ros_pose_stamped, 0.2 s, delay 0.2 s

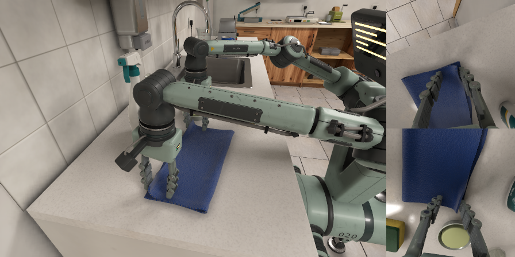R 651 78 945, 0 0 -100, 99 -13 0, 44. L 687 354 945, 10 -2 -100, 98 -15 10, 44. Camera 542 649 1320, 17 -81 -56, -98 -20 -2
right_pose: {position: {x: 0.6513, y: 0.0778, z: 0.9447}, orientation: {x: 0.753, y: 0.658, z: 0.000, w: 0.001}}
right_gripper: {position: 0.0444}
left_pose: {position: {x: 0.6868, y: 0.3537, z: 0.9446}, orientation: {x: 0.757, y: 0.652, z: 0.030, w: 0.039}}
left_gripper: {position: 0.0440}

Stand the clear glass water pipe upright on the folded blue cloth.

right_pose: {position: {x: 0.6518, y: 0.0696, z: 0.9743}, orientation: {x: 0.753, y: 0.658, z: 0.000, w: 0.001}}
left_pose: {position: {x: 0.6858, y: 0.3596, z: 0.9725}, orientation: {x: 0.757, y: 0.652, z: 0.030, w: 0.039}}
